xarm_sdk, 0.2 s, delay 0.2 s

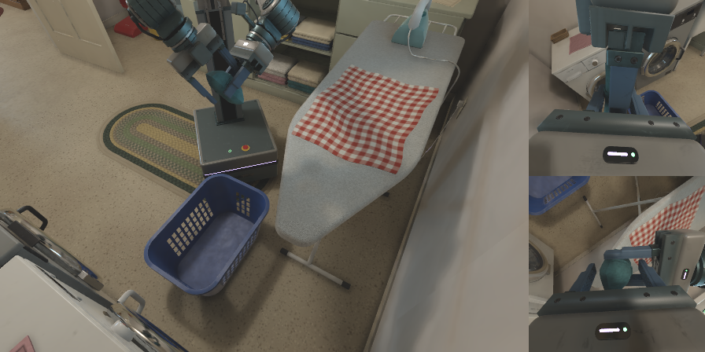R 767 -45 1078, 12 51 -85, -40 81 43, 78. L 772 -46 1069, 41 -75 -52, -91 -29 -31, 40. Camera 1361 -78 1469, -61 12 -78, 23 97 -4
right.set_servo_cartesian([767.5, -44.9, 1078.0, 153.4, 17.7, -162.3])
right.set_gripper_position(603)
left.set_servo_cartesian([771.5, -45.8, 1068.6, -149.5, -52.8, -97.4])
left.set_gripper_position(309)

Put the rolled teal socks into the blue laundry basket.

right.set_servo_cartesian([768.3, -35.2, 1061.9, 153.3, 17.7, -161.9])
left.set_servo_cartesian([771.3, -46.3, 1068.8, -149.5, -52.8, -97.5])
left.set_gripper_position(203)
